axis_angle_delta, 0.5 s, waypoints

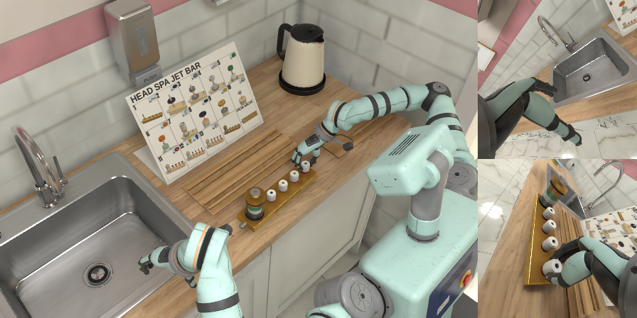R 486 -109 53, -1 -1 -100, 53 85 -1, 19, tips 11 23 104, 21 54 105, 5 55 104. L 355 478 272, 0 1 -100, -91 -42 -1, 81, tips 13 10 103, 18 -89 104, 3 -90 105. Base. Camera -88 690 1118, 50 -46 -73, -68 -73 -1

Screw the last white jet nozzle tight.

right position: 0.1 0.2 0.0; rotation: 0.01 0.00 -1.00 58.9; gripper: 0.4; thumb: 0.4 1.4 -0.4; index: -0.2 -0.8 -0.3; middle: 0.0 -0.5 -0.2
left position: 0.1 0.0 0.0
base: 0.0 0.0 0.0
